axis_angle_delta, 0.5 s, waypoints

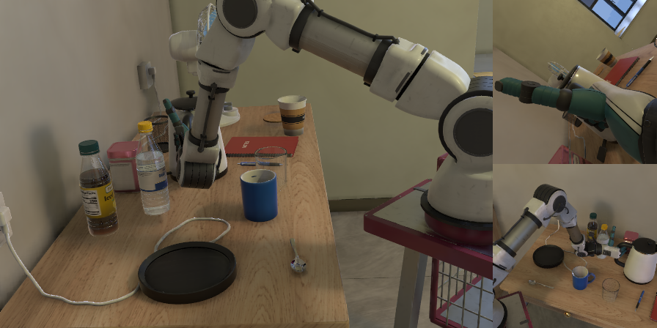R 396 -833 142, 16 -99 0, -99 -16 -1, 22, tips 118 2 56, 19 39 66, 5 40 64, -10 38 59. Camera 1086 288 559, -60 -72 -36, -75 66 -7

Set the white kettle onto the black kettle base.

position: 0.0 -0.1 1.1; rotation: -0.67 0.74 0.02 1.3; gripper: 2.4; thumb: 0.0 0.0 0.0; index: 0.2 0.3 -0.3; middle: 0.1 0.0 -0.1; ring: 0.0 -0.1 0.0
